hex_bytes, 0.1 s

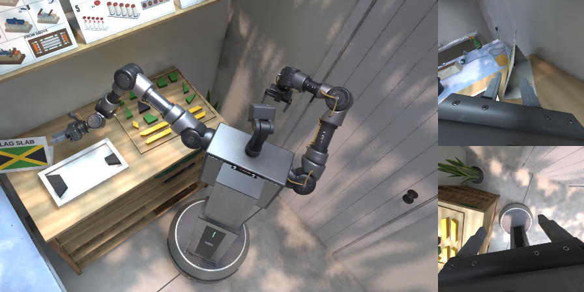R 517 1300 1095, 0 100 0, 93 0 -36, 110. L -530 1439 858, -88 29 -37, -19 50 85, 39. Base. Camera 1574, 15 84 53, 98 -17 0

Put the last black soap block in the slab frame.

800800800800800800000800800800800800800A4D800800800
